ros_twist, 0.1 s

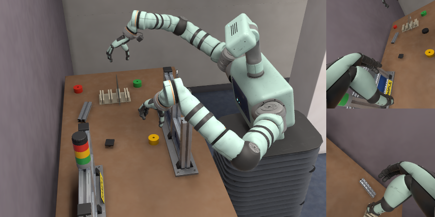R 627 -276 358, 0 2 -100, 100 -8 0, 59, tips 7 4 104, 18 75 105, 3 76 105. L 544 200 358, -3 -9 -100, -69 72 -4, 63, tips 5 -4 104, 18 -84 106, 3 -75 106. Base. Camera 694 1224 1142, -14 -80 -58, -98 18 0

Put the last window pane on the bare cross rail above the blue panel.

right_twist: {linear: {x: 0.032, y: -0.092, z: -0.066}, angular: {x: -0.01, y: 0.00, z: 0.04}}
right_gripper: {position: 0.050}
right_thumb: {thumb_x: 0.029, thumb_y: 0.045, thumb_z: 0.005}
right_index: {index_x: 0.000, index_y: -0.050, index_z: 0.005}
right_middle: {middle_x: 0.000, middle_y: -0.045, middle_z: 0.000}
left_twist: {linear: {x: -0.001, y: 0.005, z: 0.000}, angular: {x: 0.00, y: 0.00, z: 0.00}}
left_gripper: {position: 0.063}
left_thumb: {thumb_x: 0.000, thumb_y: 0.000, thumb_z: 0.000}
left_index: {index_x: 0.000, index_y: 0.000, index_z: 0.000}
left_middle: {middle_x: 0.000, middle_y: 0.000, middle_z: 0.000}
cmd_vel: {linear: {x: 0.000, y: 0.000}, angular: {z: 0.00}}
